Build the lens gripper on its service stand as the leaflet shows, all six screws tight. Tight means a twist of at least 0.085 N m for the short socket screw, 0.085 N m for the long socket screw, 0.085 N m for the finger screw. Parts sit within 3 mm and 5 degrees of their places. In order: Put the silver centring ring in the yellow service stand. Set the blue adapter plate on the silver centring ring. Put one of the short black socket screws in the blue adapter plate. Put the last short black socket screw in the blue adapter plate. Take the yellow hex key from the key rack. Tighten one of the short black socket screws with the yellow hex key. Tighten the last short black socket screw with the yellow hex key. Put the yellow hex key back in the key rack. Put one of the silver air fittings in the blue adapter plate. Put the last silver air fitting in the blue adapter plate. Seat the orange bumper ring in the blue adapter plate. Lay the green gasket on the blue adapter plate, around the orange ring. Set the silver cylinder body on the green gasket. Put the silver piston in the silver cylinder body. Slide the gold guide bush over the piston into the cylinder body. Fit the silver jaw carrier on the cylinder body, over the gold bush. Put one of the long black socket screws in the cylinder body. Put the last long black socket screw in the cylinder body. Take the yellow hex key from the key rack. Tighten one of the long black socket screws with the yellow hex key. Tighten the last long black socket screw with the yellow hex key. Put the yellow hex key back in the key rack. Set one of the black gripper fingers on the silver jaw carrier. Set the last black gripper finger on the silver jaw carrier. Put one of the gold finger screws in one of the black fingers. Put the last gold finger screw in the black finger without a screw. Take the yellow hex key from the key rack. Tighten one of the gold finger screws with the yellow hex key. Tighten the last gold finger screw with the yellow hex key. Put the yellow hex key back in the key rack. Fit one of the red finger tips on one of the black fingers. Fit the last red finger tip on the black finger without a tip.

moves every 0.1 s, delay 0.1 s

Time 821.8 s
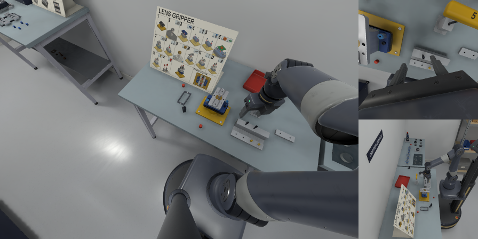C564 R580627318500600501599500510063e555522251 E530564

R507515495
R501507499
hold
R500500500
hold
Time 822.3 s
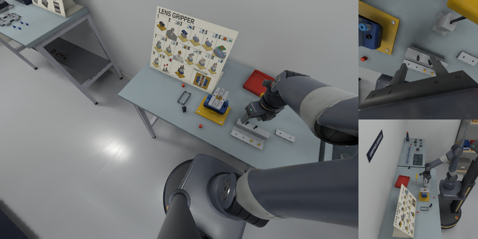C564 R582633316501600501599499517063e556523254 E530564

R500500499500500500461
R500505499
R500513500
R500516500
R500514500
R500508500
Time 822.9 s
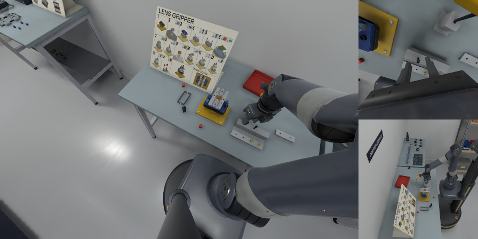C564 R582638316501600500599499517034e558523258 E530564

R500503499
hold
hold
R501499500500500500493
hold
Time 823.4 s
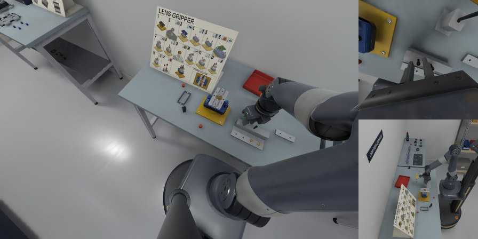C564 R582640316501600501599499517024e558523259 E530564

hold
R500500499500500500493
hold
R500500499500500500496
hold
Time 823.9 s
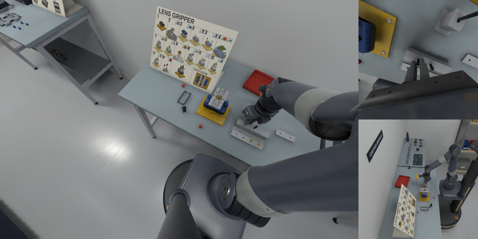C564 R582640316501600500599499517009e558523259 E530564

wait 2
R500496500500500500497
R500489500
R501481500
R501475500
R495471503500495500500
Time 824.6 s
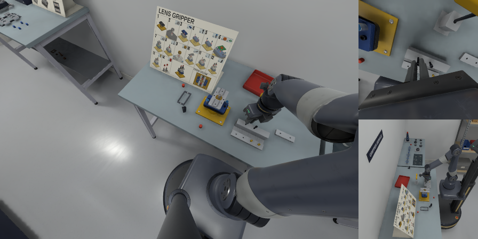C564 R582635316501600500599499517009e557523256 E530564

R487467509500488500500
R480467513500483500500
R475468517500481500500
R473471519500480500500
R472473521500480501500
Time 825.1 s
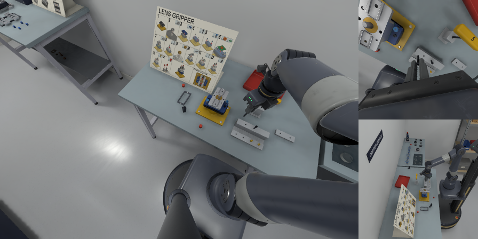C564 R574618321501600501592499539009e553522249 E530564

R471474521500480501500
R469475522500480500500
R470482521500482500500
R474492519500485501500
R483501512500490501500
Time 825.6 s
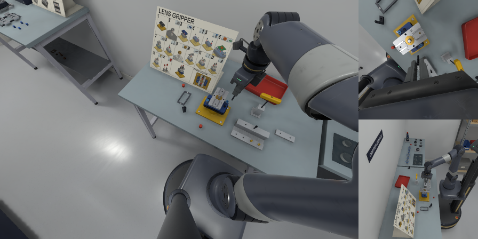C564 R558605333501600501571499570009e553522252 E530564

R493507505
R499508500
R501506499
hold
R501501500
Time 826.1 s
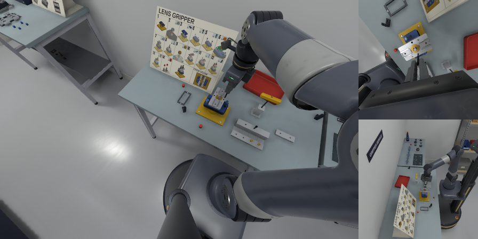C564 R553607336500600501565499576009e552523256 E530564

hold
hold
hold
R500501499
R500503499
R501504499
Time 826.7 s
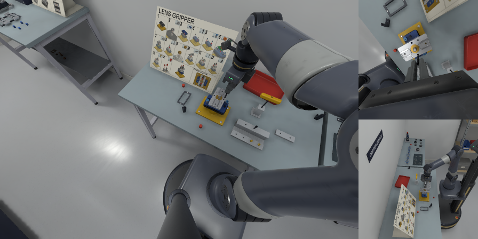C564 R553608336500600501565499576009e552523256 E530564

R501505499
R501506499
R501506499
R501505499
R500505499
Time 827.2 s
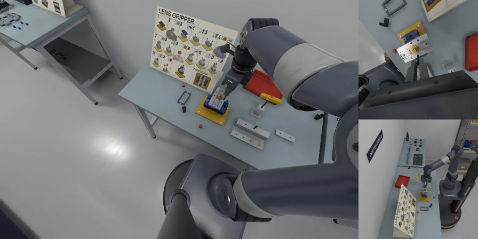C564 R553611336500600501565499576009e552523257 E530564

R500505499
R501505500
R501505500
R500505499
R500505499
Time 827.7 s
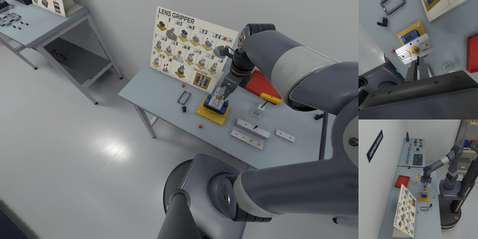C564 R553614336500600501565499576009e552523258 E530564

R501505499
R501505499
R500505499
R500506500
R501506500
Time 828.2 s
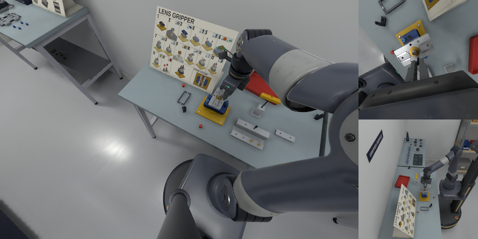C564 R553617336500600501565499576009e552523259 E530564

R501505499
R501505499
R500505499
R500505499
R500505500
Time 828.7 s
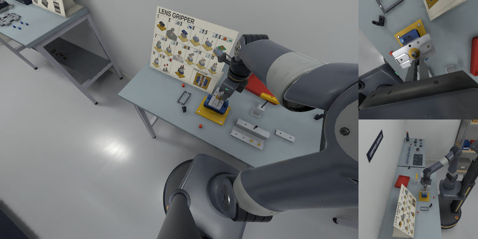C564 R553620336500600501565499576009e552523261 E530564

R501505500
R501503499
hold
hold
R500500498500500500508
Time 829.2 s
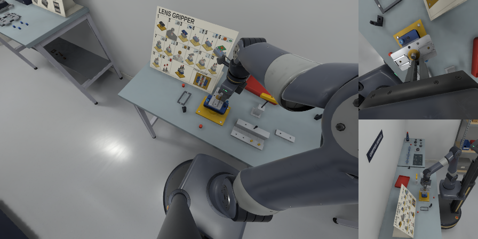C564 R553622336500600501565499576009e552524262 E530564

hold
hold
hold
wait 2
R501489500500500500507
R503481498500499500500
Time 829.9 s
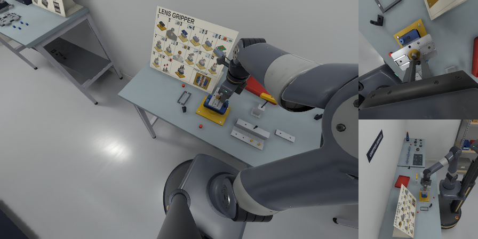C564 R553623336500600501565499576017e552524262 E530564

R515482489500498500500
R529489480500497500500
R537499475500495500500
R539507473499495500500
R539512473499495500500
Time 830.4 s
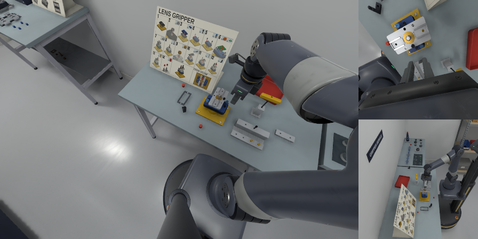C564 R564616329500600501561499579024e553522253 E530564

R539514473500495500500
R539516473500495500500
R537518474500495499500
R532523478500495499500
R524525483499496499500
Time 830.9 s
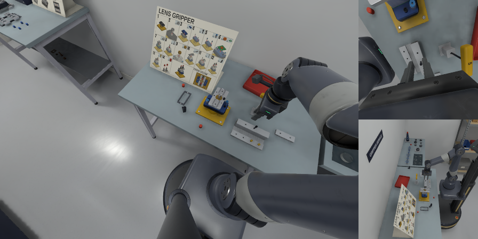C564 R584624315499600501553500585024e555522249 E530564

R514519491
R505511497
R501505500
R500502500500500500500
hold
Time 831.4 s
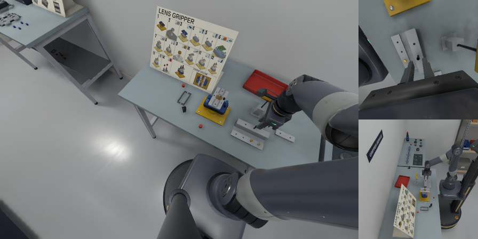C564 R591633311500600500550500586024e558523254 E530564

hold
R499508500
R499515500
R500516499
R500512499
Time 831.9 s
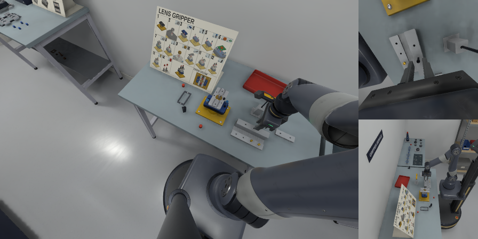C564 R591637311500600500550500586024e559523256 E530564

R500506500
hold
hold
R500500499501500500493
hold
R500500499500500500500
